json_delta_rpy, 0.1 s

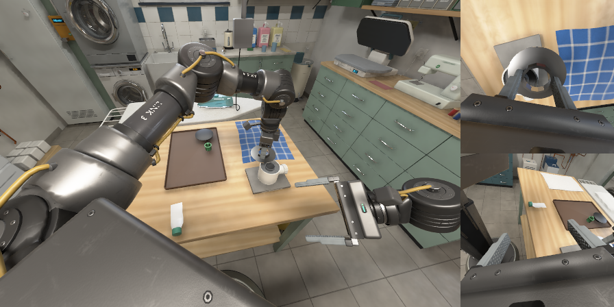R 345 -56 261, -26 85 -46, 78 46 42, 110. L 609 116 148, -1 0 -100, 98 20 -1, 56. Base. Camera 123 36 622, 62 31 -72, 45 -90 0

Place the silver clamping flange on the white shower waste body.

{"right": {"position": {"x": 0.1, "y": -0.3, "z": 0.0}}, "left": {"position": {"x": 3.5, "y": -8.9, "z": -0.2}, "rotation": {"roll": -0.1, "pitch": -0.2, "yaw": 2.0}, "grip": 0.40}}
